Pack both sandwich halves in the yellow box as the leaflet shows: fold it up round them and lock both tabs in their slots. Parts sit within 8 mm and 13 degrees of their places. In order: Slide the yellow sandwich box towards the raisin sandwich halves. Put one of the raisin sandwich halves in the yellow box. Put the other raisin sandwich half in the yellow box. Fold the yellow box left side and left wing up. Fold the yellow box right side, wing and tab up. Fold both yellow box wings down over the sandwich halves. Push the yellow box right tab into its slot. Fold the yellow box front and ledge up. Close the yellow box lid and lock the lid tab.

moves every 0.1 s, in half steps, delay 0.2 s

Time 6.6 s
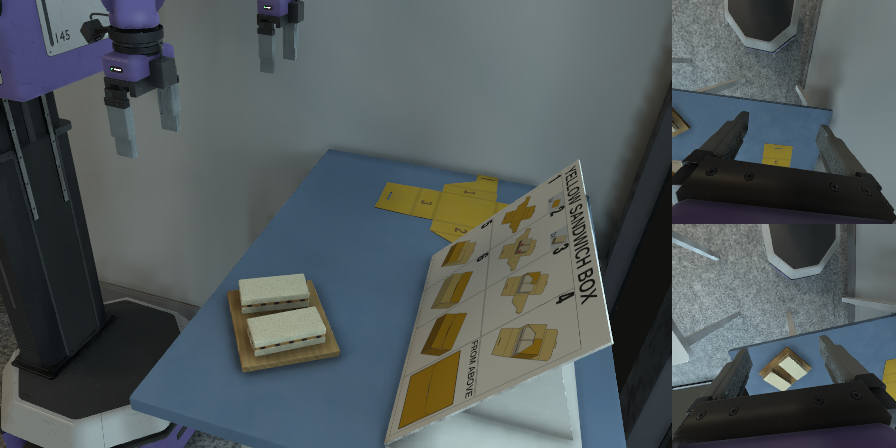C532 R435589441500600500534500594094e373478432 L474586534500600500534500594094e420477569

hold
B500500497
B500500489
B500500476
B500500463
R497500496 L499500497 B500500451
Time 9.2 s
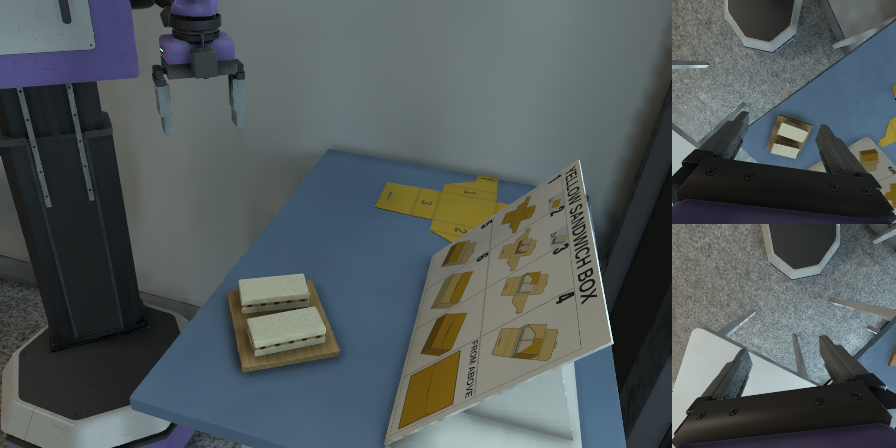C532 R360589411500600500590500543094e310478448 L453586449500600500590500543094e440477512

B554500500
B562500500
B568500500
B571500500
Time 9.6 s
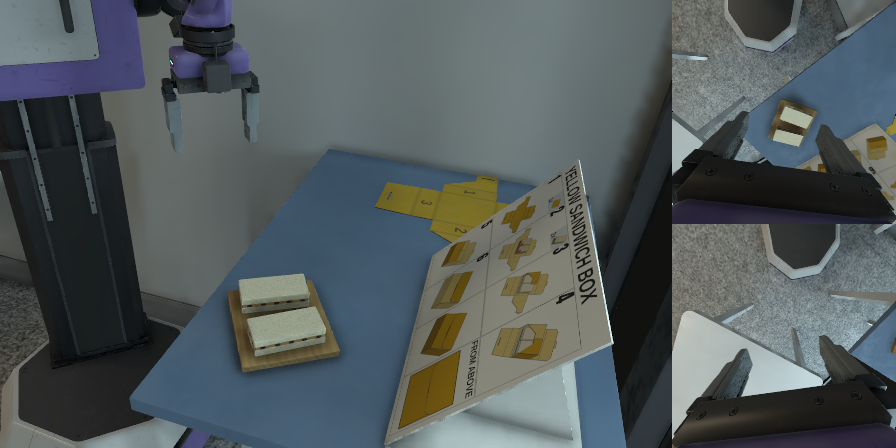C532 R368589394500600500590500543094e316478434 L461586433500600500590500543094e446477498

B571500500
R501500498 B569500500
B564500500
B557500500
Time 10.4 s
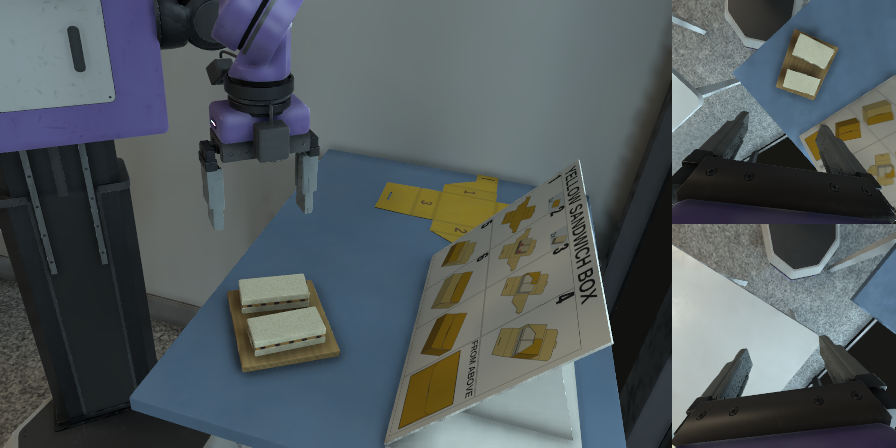C532 R389589350500600500590500543094e338478388 L482587389500600500590500543094e468477452

B502500505
B499500512
B499500522
B500500532
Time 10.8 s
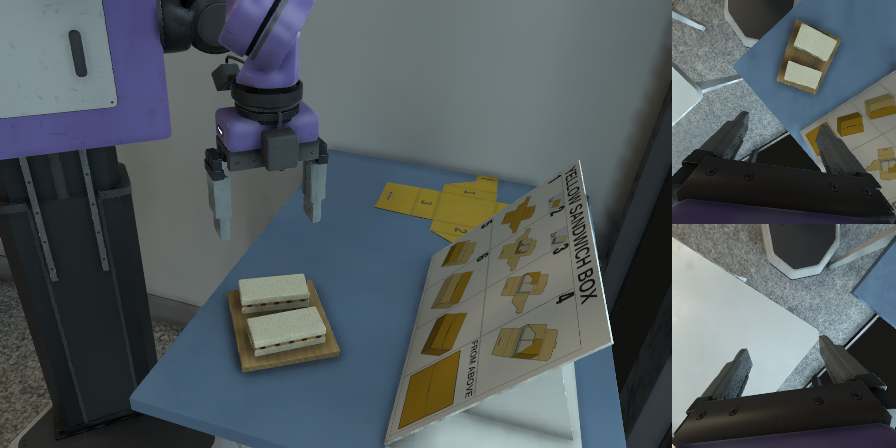C532 R392589345500600500590500543094e341478383 L484587385500600500590500543094e471477447

B500500541
R503500499 B500500548
L501500503 B500500556
R501498503 L500498504e506500505 B500500563
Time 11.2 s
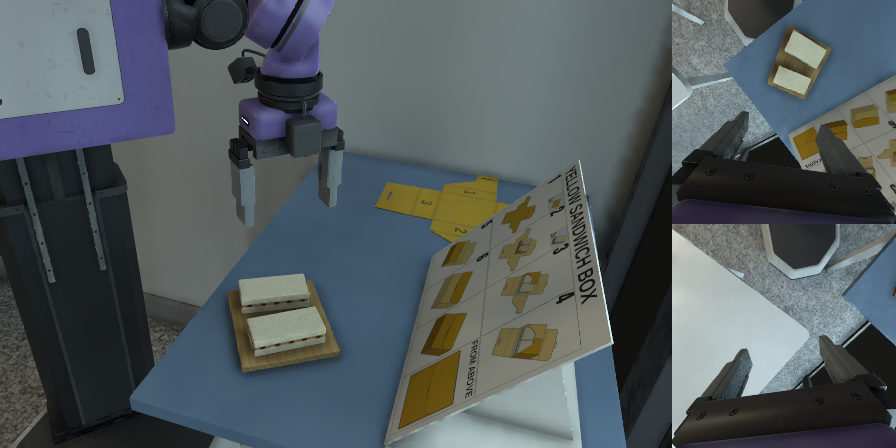C532 R402589346500600500586500552094e346478379 L490587394500600500586500551094e471477453

Le508500506 B500500569
B500500575
L502500501 B500500580
R502500501 B500500584
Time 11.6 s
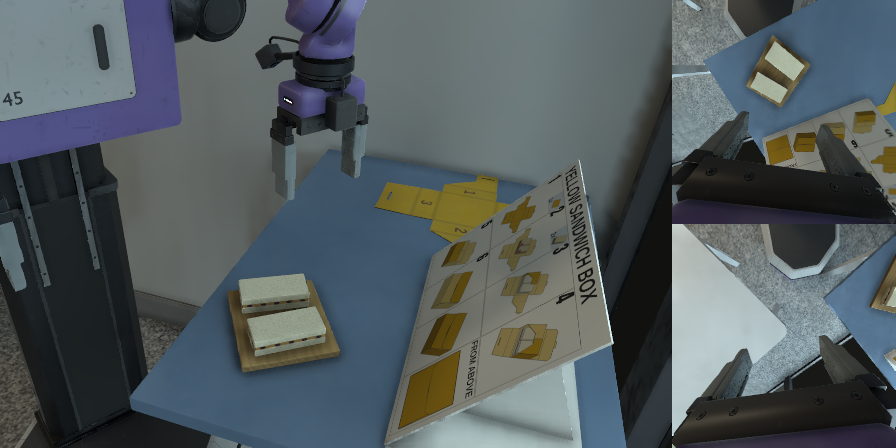C532 R420589350500600500575500566094e359478373 L499586412500600500576500565094e470477467

B500500587
L499500502 B500500589
L499500502 B500500591
B500500591
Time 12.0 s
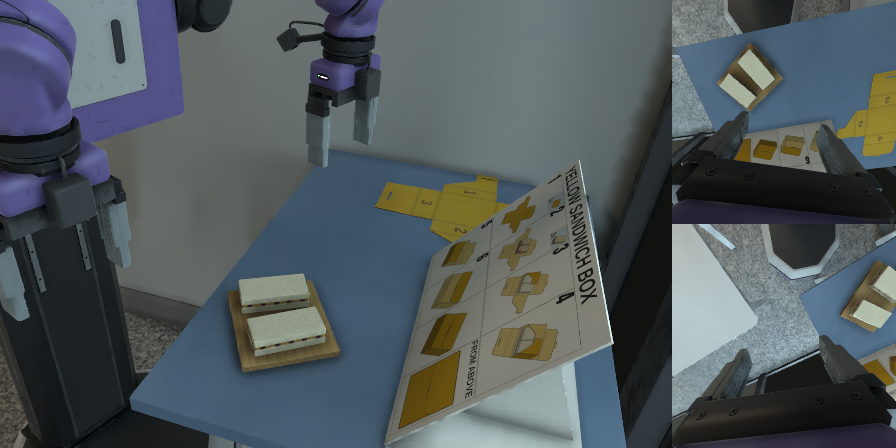C532 R443589359500600500558500581094e378478367 L505586438500600500558500581094e465477484

B500500591
B500500589
B500500587
B500500583
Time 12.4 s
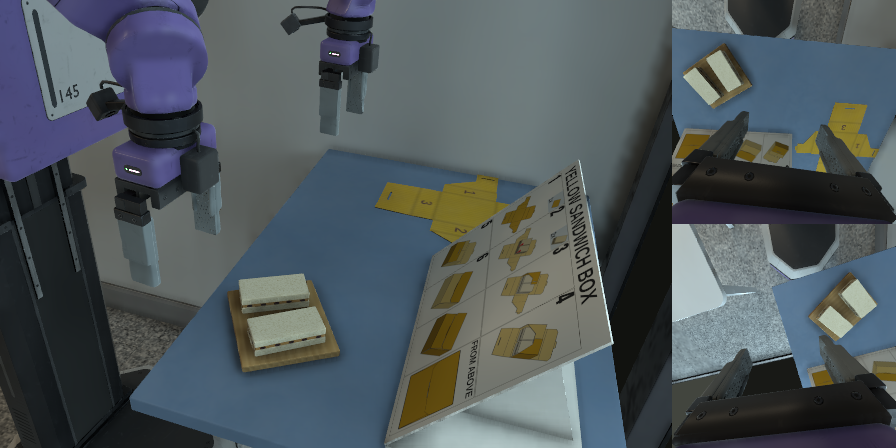C532 R465589374500600500536500593094e400478366 L505587467500600500536500593094e454477501

B500500579
B500500573
B500500567
B500500561
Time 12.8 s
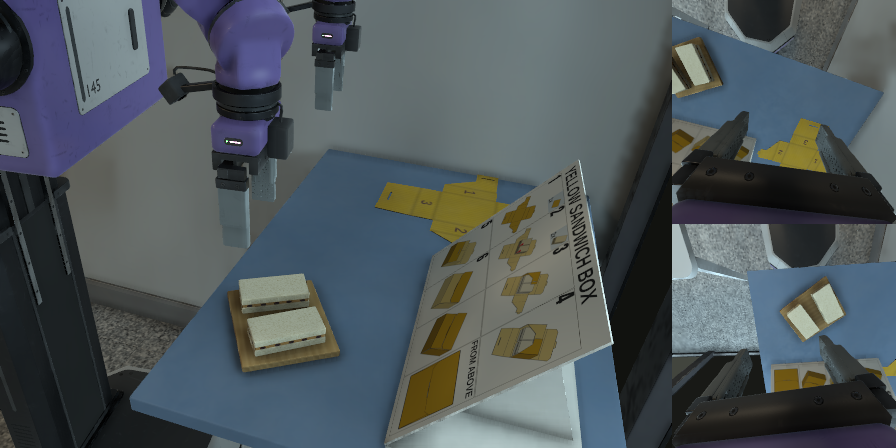C532 R480589393500600500514500599094e419478370 L499586492500600500514500599094e441477514

B500500554
R499500497 L501500498 B500500546
B500500537
B500500529
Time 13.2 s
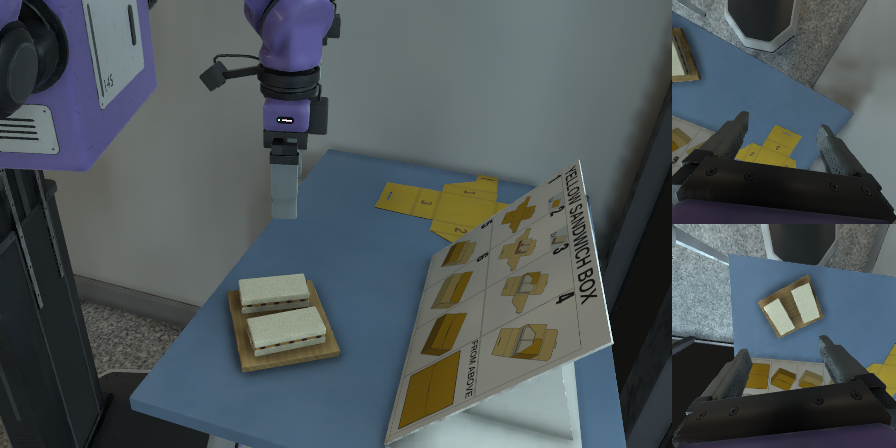C532 R489589408500600500498500600094e433478376 L491586509500600500498500600094e430477522

R499500497 B500500520
L501500498 B500500510
L502500496e501500489
R499500497
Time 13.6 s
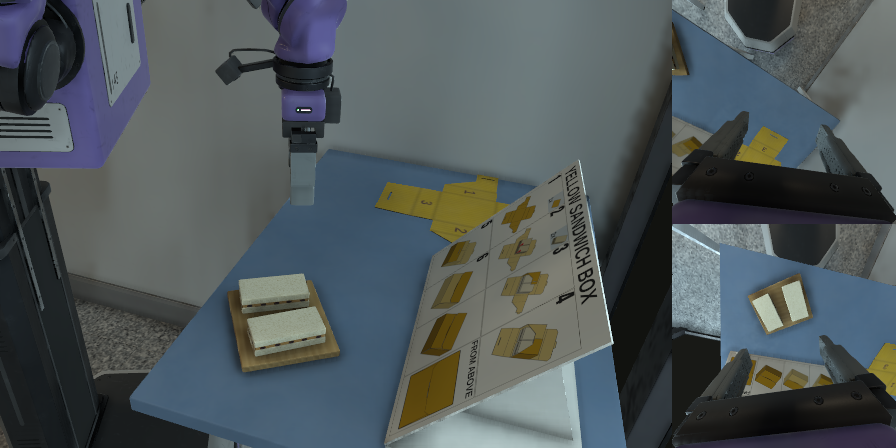C532 R492589415500600500490500600094e439478380 L486587516500600500491500600094e424477525

hold
hold
hold
hold
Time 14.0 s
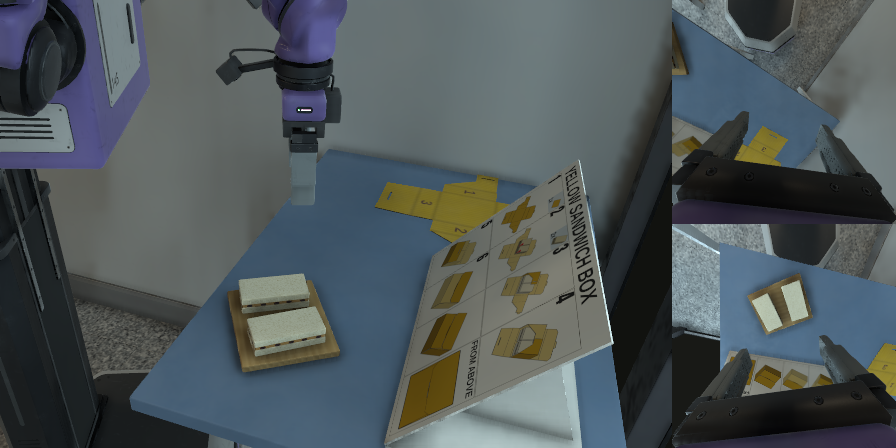C532 R492589415500600500490500600094e439479380 L487587515500600500490500600094e424477524

hold
R492508503499498502500e510504494
R479522507496494507500e528514480
R458544512494486513500e555532458
R445558520492480516500e579554437
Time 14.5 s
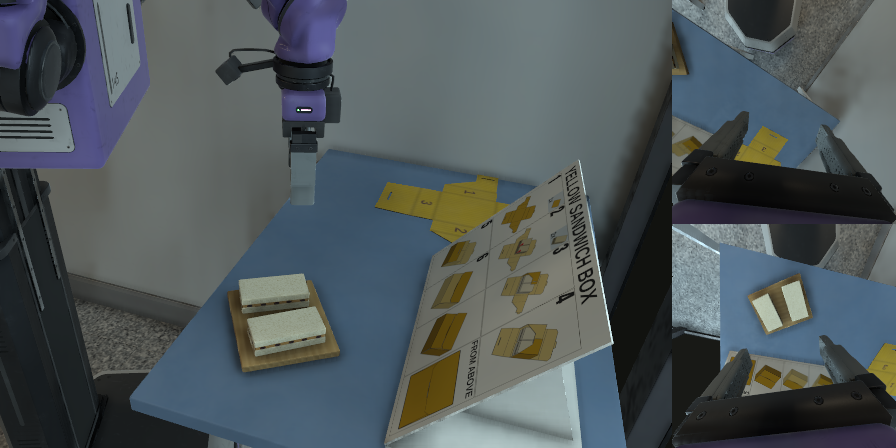C532 R492589415500600500490500600094e439479379 L487587515500600500490500600094e424477524

R443566525494478513500e595578418
R452564529497480505500e596596407
R469556531503486495500e588608405
R488542532509494487500e569608412
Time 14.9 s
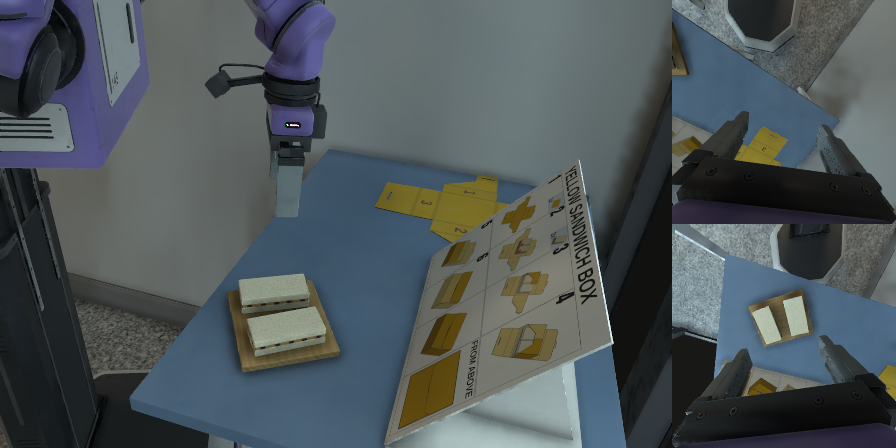C532 R485597417493600496482503598094e449485372 L487587515500600500490500600094e424477524

R501528530511500483500e548594426
R509516522510502485500e529570447
Re515542470
hold
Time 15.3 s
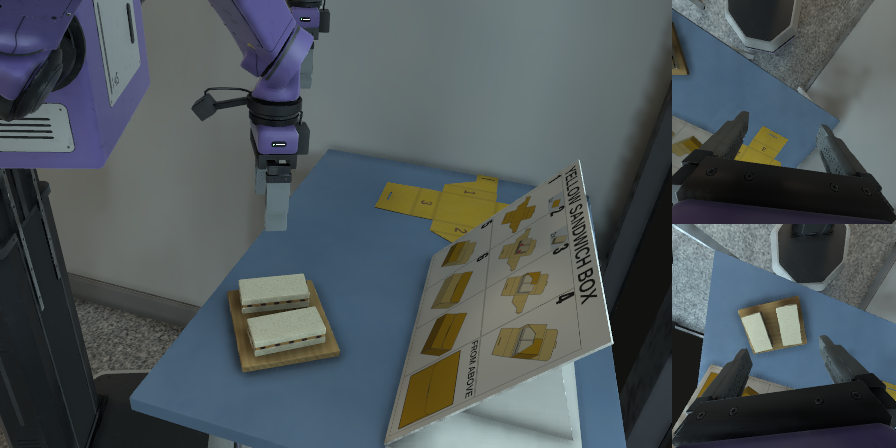C532 R481604422497600498476502597094e461500359 L487586515500600500490500600094e424477524

hold
hold
hold
L502500496
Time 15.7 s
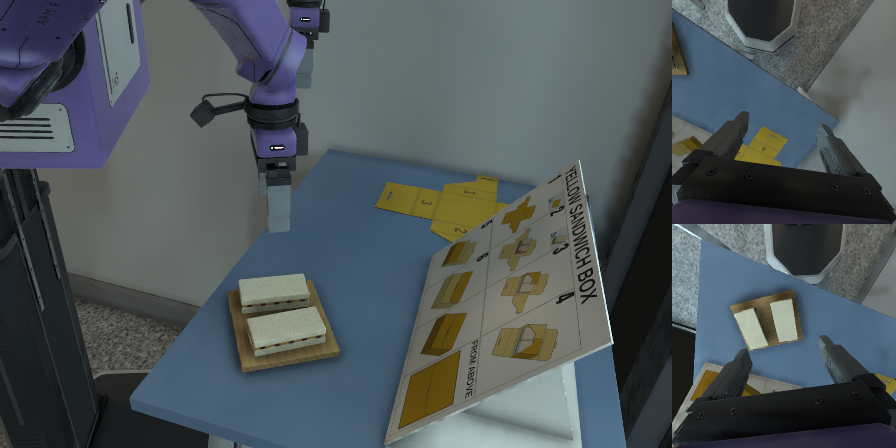C532 R482605423501600500477500597094e463505355 L487586515500600500490500600094e424477524

L510502485495498497500
L529504461484492492500
L554506429470484485500e527512518
L585502393454474477500e541518525
L616494363439464470500e554526531
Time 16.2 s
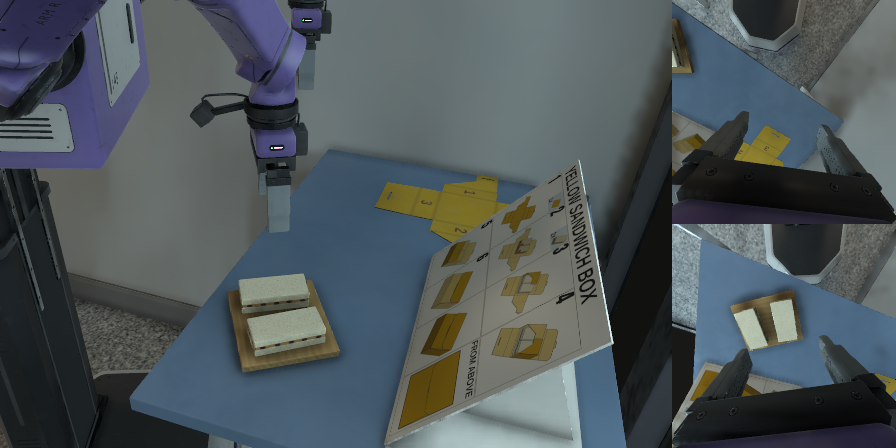C532 R482605423501600500477500597094e463505355 L489587512502600496489504599094e424477524

L645478345426450465500e566536542
L670458344416432462500e575546551
L692440362409414463500e580558558
L709428399405394470500e583570566
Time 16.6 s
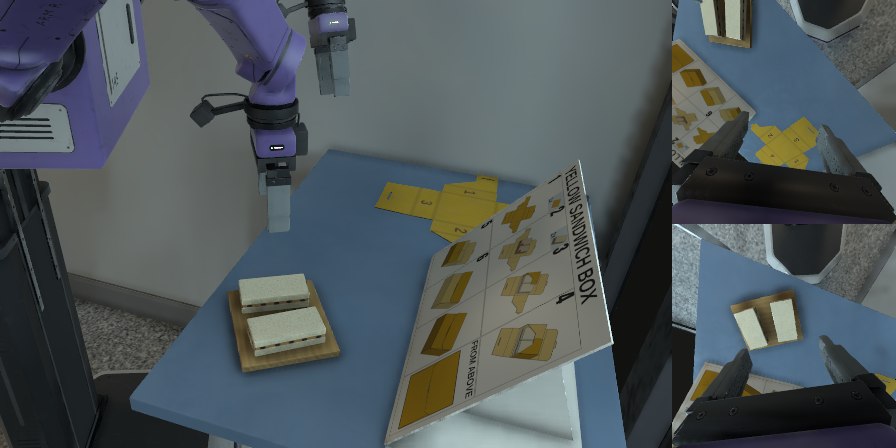C532 R482605423501600500477500597094e463506355 L502587495516595473476530592094e432480528

L714430453407378480500
L707448515411364495500e580594576
L685480573416354512500e573602577
L649522622422350530500e564610577
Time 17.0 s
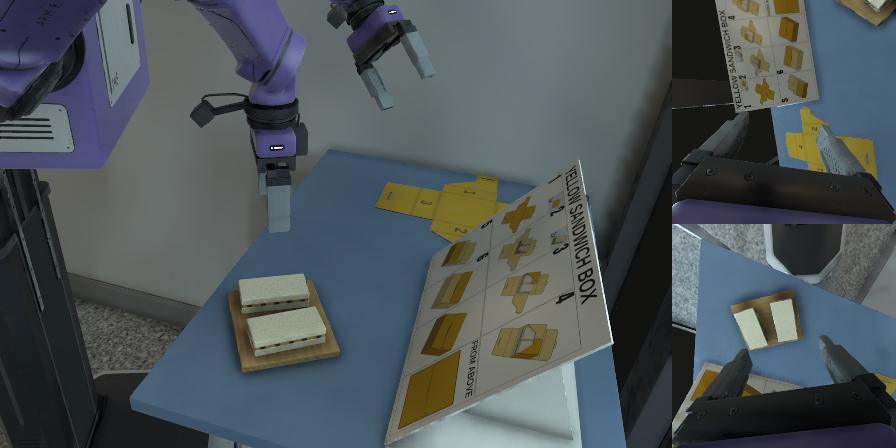C532 R482605423501600500477500597094e463506355 L536576476554567450446574540094e444489535

L602566649430352550500e554614576
L553602658436360564500e543614571
L505624646442372576500e534608562
L468630623446388580500e524596550
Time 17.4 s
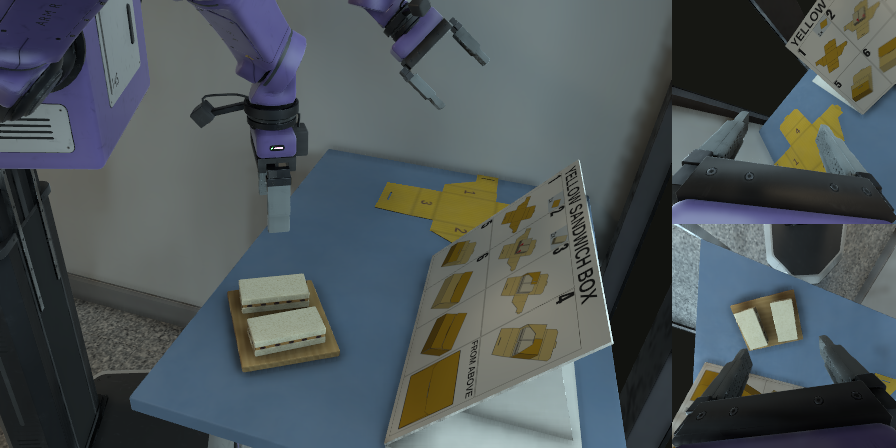C532 R482605423501600500477500597094e463506355 L559579492575562475434565462094e455504545

L444620593452408579500e515582541
L434602565458426571500e509566531
L436578542466444559500e503552526
L450554524474462543500
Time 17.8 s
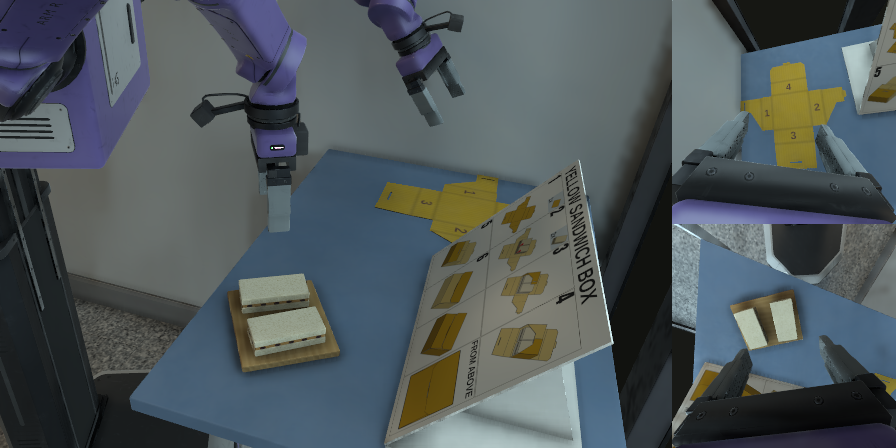C532 R482605424501600500477500597094e463505355 L556598510553585493453523415094e459519554

L467532512484478528500
hold
hold
R500500500 L498502499499498502500
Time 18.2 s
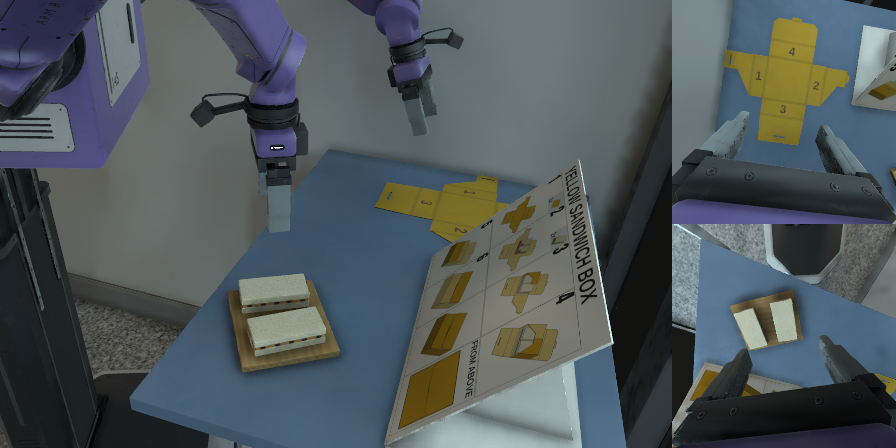C532 R482605424501600500477500597094e463505355 L549606515535593491469502405094e460526557

hold
L500500500
hold
L502508501500500500490
L505526498
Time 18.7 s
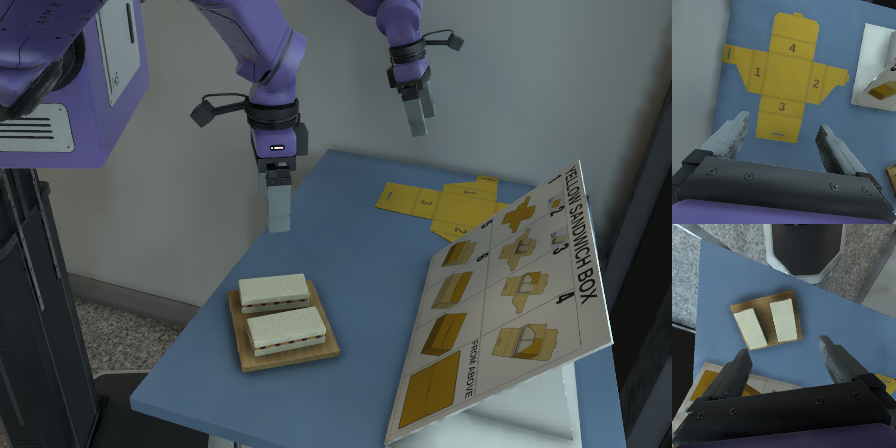C532 R482605424501600500477500597094e463505355 L548607515533594490471500404094e460527557

L509556496
L517590493
L522616491
L525634490
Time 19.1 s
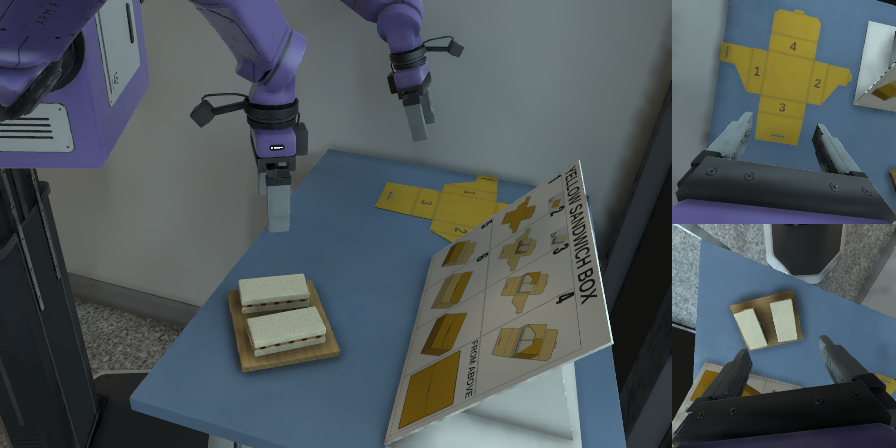C532 R482605424501600500477500597094e463505355 L549611514533594490471500404084e461528557

L525638490
L524634492
L519620494
L516602495
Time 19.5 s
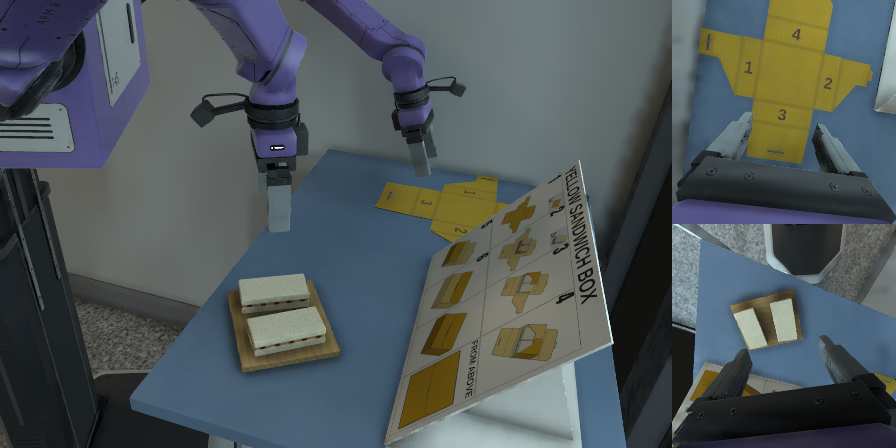C532 R482605424501600500477500597094e463505355 L552628513532594490471500404084e466539552

L513580496
L511558496
L505536498
hold
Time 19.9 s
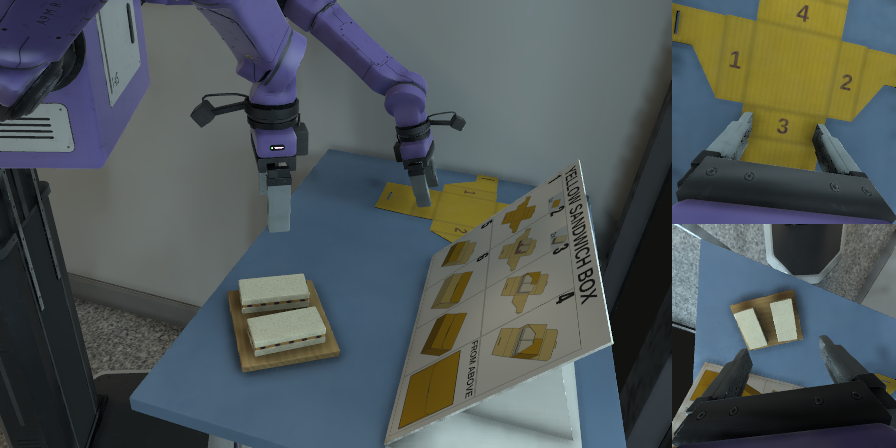C532 R482605424501600500477500597094e463505355 L555646512532594490471499404084e470551546

L500512500
hold
hold
R502500501500500500478 L487514500
L472516502500496500500
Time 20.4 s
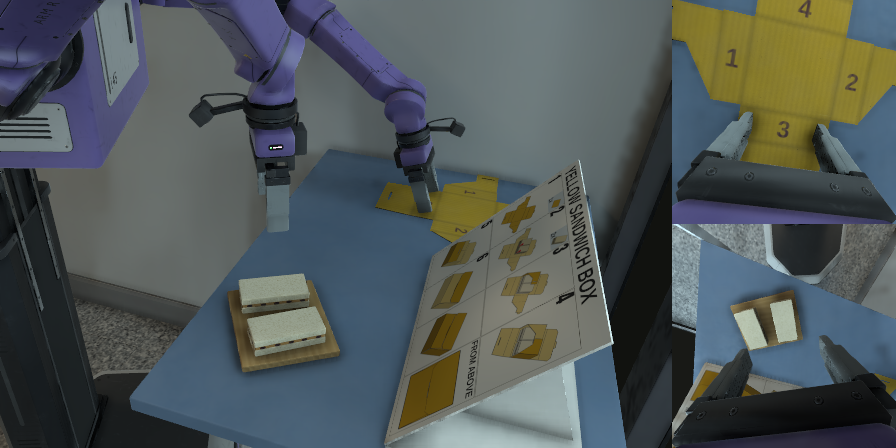C532 R482605423501600500477500597094e463505355 L555648512533594490471500404084e470554544

R502500501 L446516504500494500500
L423518506501490503500
L408518505500488504500
L402518504500488504500
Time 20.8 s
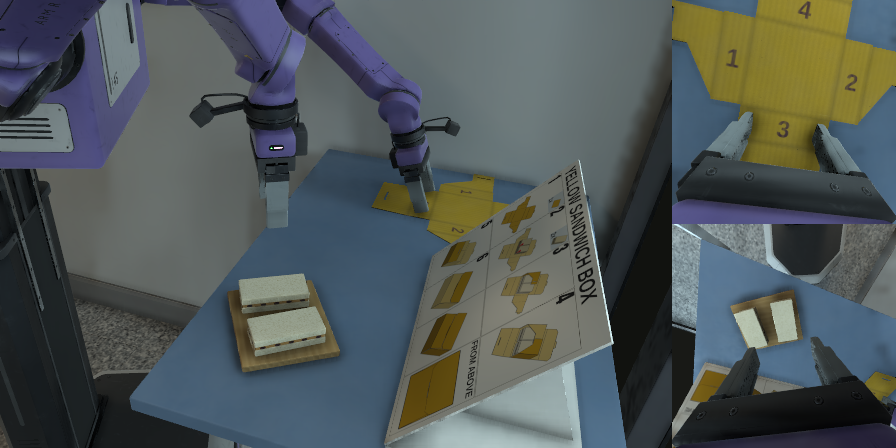C532 R482605423501600500477500597072e463505355 L552648512535593490473500404084e470552546

L400518503500486504500
L399518501500486504500
L399518496500484504500
L396518493500484504500
